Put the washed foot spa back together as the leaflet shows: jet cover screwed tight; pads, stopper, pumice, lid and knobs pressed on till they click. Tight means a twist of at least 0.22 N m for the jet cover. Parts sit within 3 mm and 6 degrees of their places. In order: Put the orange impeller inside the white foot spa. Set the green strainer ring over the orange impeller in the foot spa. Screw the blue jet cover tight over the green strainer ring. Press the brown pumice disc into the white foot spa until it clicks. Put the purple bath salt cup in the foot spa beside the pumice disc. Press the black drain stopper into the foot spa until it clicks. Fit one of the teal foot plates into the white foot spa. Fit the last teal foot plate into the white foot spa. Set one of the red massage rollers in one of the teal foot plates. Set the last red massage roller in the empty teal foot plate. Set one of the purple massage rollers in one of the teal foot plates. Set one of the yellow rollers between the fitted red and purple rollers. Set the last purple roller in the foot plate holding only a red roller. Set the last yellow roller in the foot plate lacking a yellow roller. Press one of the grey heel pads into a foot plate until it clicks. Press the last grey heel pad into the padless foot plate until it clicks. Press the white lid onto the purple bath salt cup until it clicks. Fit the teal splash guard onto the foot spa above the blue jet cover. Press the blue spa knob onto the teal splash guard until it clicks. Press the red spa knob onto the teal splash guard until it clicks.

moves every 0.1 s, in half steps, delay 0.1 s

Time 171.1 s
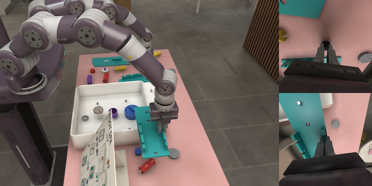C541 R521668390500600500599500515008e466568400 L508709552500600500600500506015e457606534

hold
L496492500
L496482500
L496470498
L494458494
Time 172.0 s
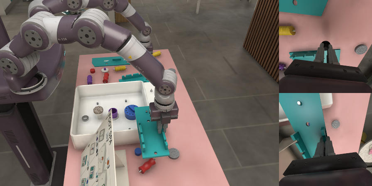C541 R521668390500600500599500515008e466569400 L506694548501600500600499503015e456586530

L463426447498512502500
L459440443498516502500
L455460439498520502500
L453478433498526502500
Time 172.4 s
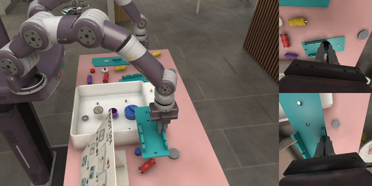C541 R521668390500600500599500515008e466569400 L498680536501600500600499493015e451569523

L452488423500530502500
L448494415500532502500
L448494415498534500500
L448494415498534500500
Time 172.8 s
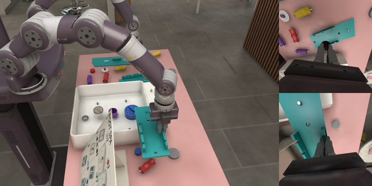C541 R521668390500600500599500515008e466569400 L487678518501600501595500470015e448561512

L448494417498534502500
L448494417498534502500
L448496413500534502500
L446498415500534500500
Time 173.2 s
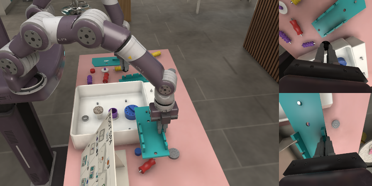C541 R521668390500600500599500515008e466569400 L476676500501600500585500447015e443557500

L444496417498534500500
L442496421498534502500
L444498423498534502500
L448500421498534502500
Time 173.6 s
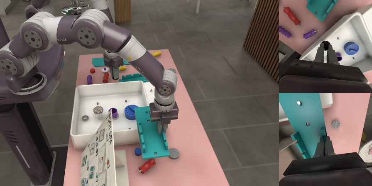C541 R521668390500600501599500515008e466569400 L466676483501600501570500429015e439554490

L448502419498532502500
L446504417498530500500
L442508417498526500500
L440512421498524502500
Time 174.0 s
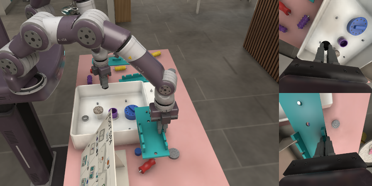C541 R521668390500600501599500515008e466569400 L454677465501600501551500414015e432554477

L438520425498520502500
L435528429498518502500
L443532443498514500500
L453536457498510500500
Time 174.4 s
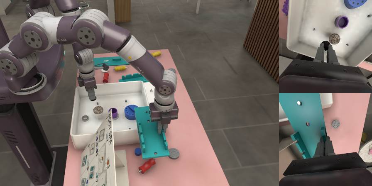C541 R521668390500600501599500515008e466569400 L439682447500600501535501406015e423559461

L465536471496506502500
L474536483498504500500
L484536494
L490534498
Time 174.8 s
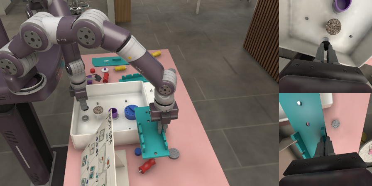C541 R521668390500600501599500515008e466569400 L433689441500600500531500405015e422565456

L494530500498500500500
L494526504
L496522504
L498518502
